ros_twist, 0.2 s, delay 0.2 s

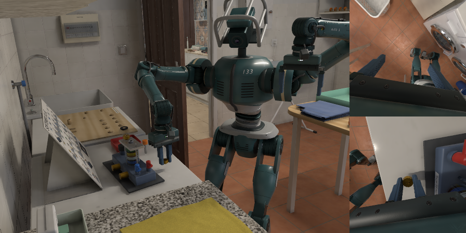R 529 -120 893, 0 0 -100, 92 -39 0, 25. L 319 313 1157, 0 0 -100, 0 -100 0, 110. Base. Camera 1408 499 1411, -80 -52 -30, -53 85 -5

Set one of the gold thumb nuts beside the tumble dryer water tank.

right_twist: {linear: {x: 0.003, y: 0.004, z: -0.039}, angular: {x: 0.00, y: 0.00, z: 0.00}}
right_gripper: {position: 0.016}
left_twist: {linear: {x: 0.000, y: 0.000, z: 0.000}, angular: {x: 0.00, y: 0.00, z: 0.00}}
left_gripper: {position: 0.110}
cmd_vel: {linear: {x: 0.000, y: 0.000}, angular: {z: 0.00}}
